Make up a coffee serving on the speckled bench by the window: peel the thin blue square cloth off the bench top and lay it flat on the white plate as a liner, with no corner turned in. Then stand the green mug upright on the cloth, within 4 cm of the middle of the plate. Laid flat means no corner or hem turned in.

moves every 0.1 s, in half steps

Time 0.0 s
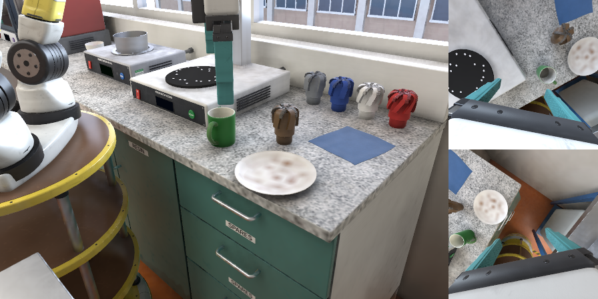C529 R499550396501600500499500400110e412477409 L490560515500600500499500400110e404471518

R498498502500500500491 L498498500
R517512516501500494500
R551532541501500486483
R572546557500500482500 L498500502
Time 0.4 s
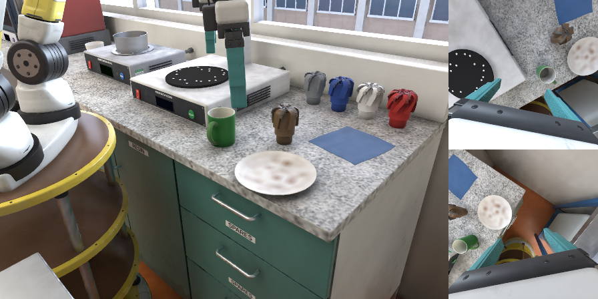C529 R507555402507600500499500400093e414477410 L490559514500600500499500400110e404471518

R579548561500500480481
R579548561500498480500
R579548561500498478492
R579548561500500478500
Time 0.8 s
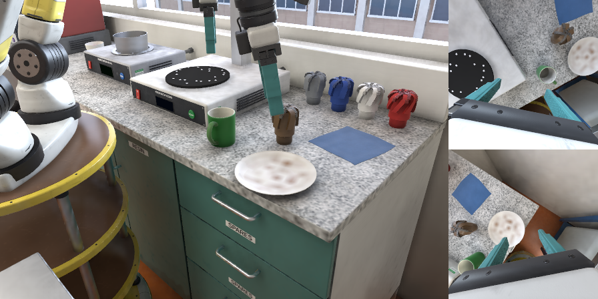C529 R525566414521598500500500400076e423482414 L490560515500600500499500400110e404471518

R580548559500500478491
R582546559500500478500
R580546559500500478491
R580546559498498477500
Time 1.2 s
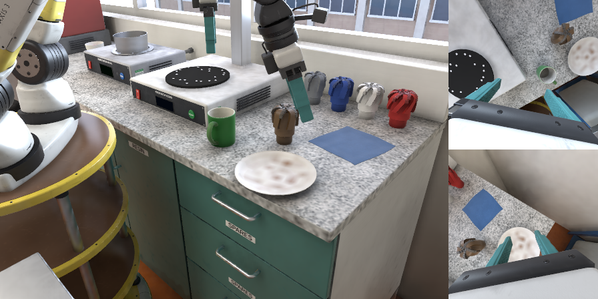C529 R542577427535594500500500400058e432489419 L490560515500600500499500400110e404471518

R580544559498498477492
R580544559500500478500
R579546561501500476490
R579548561501500476500
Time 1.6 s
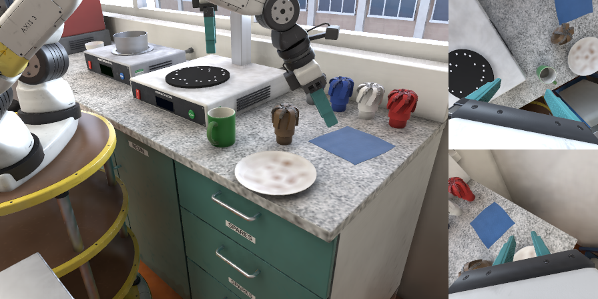C529 R560587440549587501501500400040e442498427 L490560515500600500499500400110e404471518

R578550557500500478496
R575554554500498480500
R571560553499498484500
R565566550500500490500
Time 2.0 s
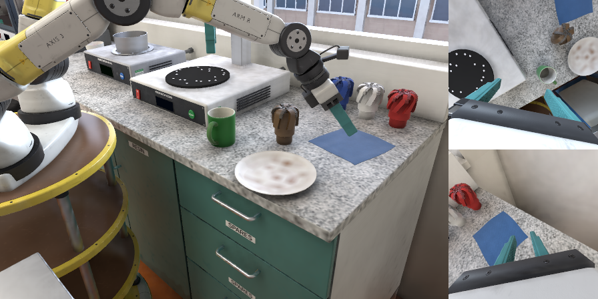C529 R577600452559581501502500400036e452513437 L490560515500600500499500400110e404471518

R560572547501500494500
R542556533
R518526514
hold
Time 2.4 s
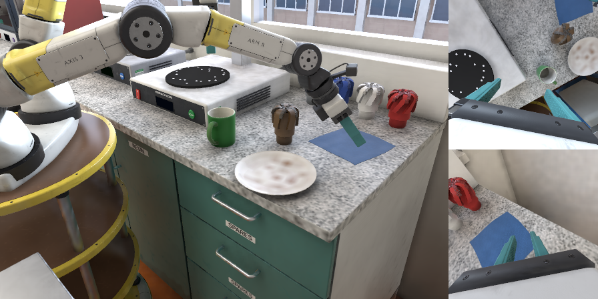C529 R584610458560580501502500400036e459530442 L490560515500600500499500400110e404471518

hold
hold
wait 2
R496496497
hold
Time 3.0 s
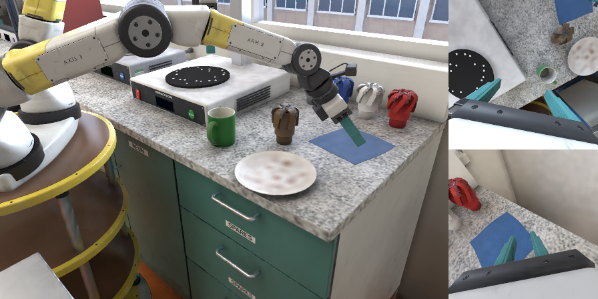C529 R584610458561580501502500400036e459530442 L490560515499600500499500400110e404471518

hold
R496504499
R496532497500504500500
R497560493500508502500
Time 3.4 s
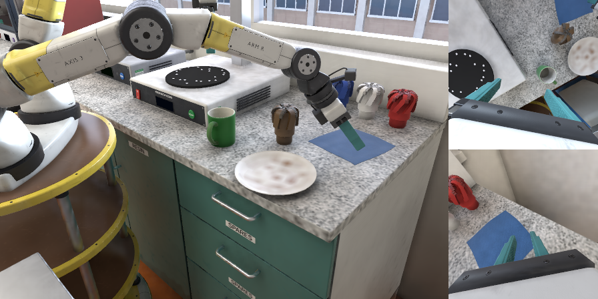C529 R584615457560580500500500400036e460531442 L490560515499600500499500400110e404471518

R497560495
R496540497
R496518497
hold
